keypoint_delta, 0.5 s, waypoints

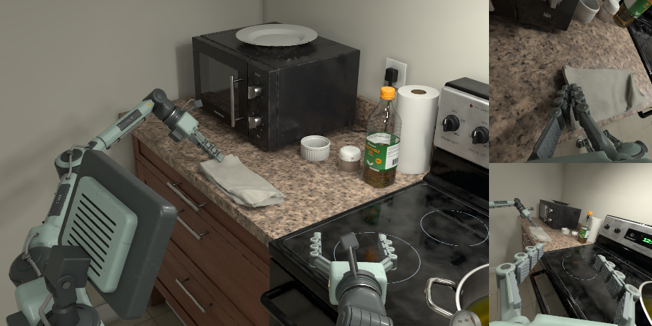R 176 602 854, 8 11 99, 100 0 -8, 100. L -94 779 1541, 70 71 -5, 47 -51 -72, 3. Camera 804, -1 46 89, 100 2 0

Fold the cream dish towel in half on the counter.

R500500500 L495505507503496497499501504
